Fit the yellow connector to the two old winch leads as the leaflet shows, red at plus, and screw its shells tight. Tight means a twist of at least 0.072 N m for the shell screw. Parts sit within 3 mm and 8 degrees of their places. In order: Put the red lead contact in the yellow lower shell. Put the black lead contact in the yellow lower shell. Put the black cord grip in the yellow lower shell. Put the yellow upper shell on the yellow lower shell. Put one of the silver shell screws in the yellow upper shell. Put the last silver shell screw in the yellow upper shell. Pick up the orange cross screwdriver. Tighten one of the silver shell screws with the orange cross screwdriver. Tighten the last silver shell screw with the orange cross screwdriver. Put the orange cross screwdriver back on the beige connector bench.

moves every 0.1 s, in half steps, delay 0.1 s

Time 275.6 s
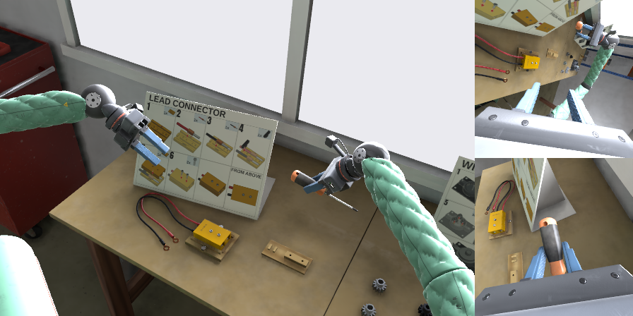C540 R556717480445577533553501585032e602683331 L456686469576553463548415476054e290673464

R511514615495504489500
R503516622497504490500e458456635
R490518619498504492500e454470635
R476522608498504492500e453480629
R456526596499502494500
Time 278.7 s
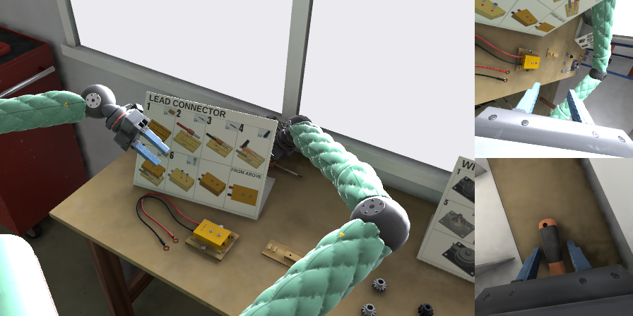C540 R527747540455584530556500583052e575670398 L456686469576553463548415476054e290673464

R529442477
R533430468
R529422463
R526422458
R520422454
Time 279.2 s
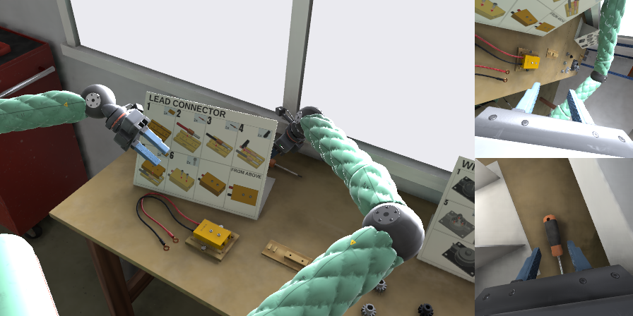C540 R533735535455584531556500583052e579666389 L456686469576553463548415476054e291673464

R522428455
R520438461
R517456471
R507470483
R500484491
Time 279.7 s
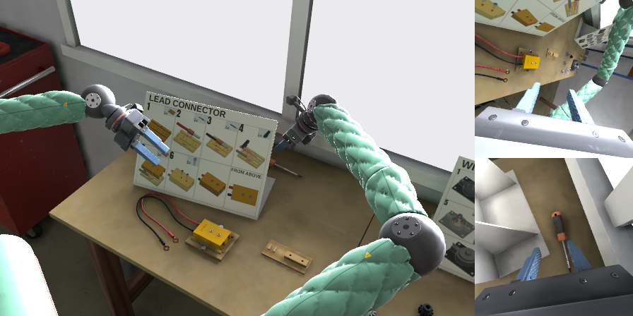C540 R539718524455584531556500583052e582660378 L456686469576553463548415476054e290673464

hold
hold
hold
hold
hold
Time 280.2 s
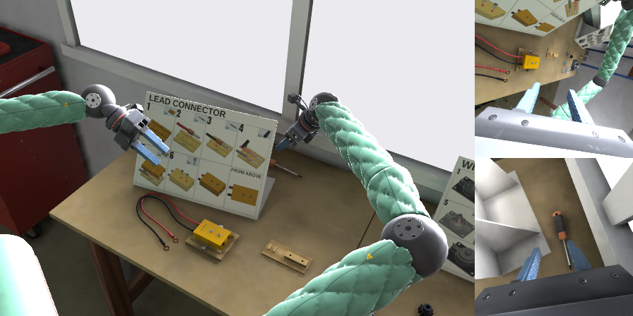C540 R540716523455584530556500583052e583660377 L456686469576553463548415476054e291673464

hold
hold
hold
hold
hold
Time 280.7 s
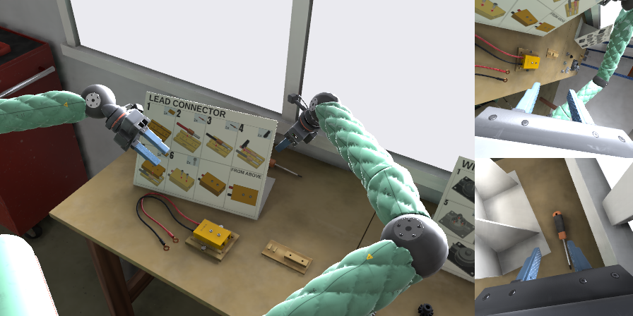C540 R540716523455584530556500583052e583660377 L456686469576553463548415476054e291673464

done
